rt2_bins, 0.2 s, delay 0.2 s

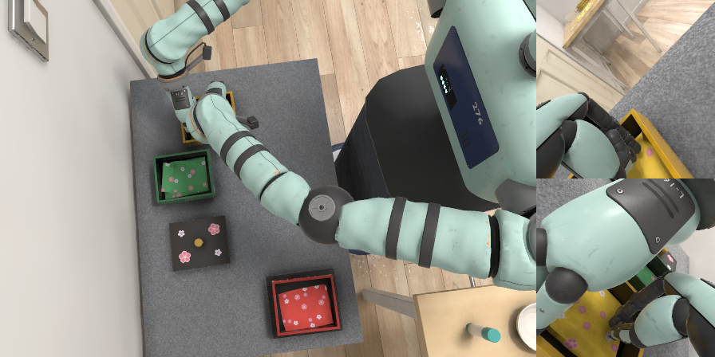R 546 -191 28, 0 0 -100, 7 100 0, 0, tips 12 36 105, 18 42 105, 3 41 105. L 475 -210 29, 0 1 -100, 7 100 1, 0, tips 18 -37 68, 15 -40 104, 5 -37 63. Base. Camera 440 169 918, -3 -21 -98, -97 23 -2

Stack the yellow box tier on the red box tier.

0 128 123 136 128 128 128 255 128 128 128 128 129 129 128 128 128 129 135 136 127 128 128 255 128 128 128 128 128 128 128 128 128 128 128 128
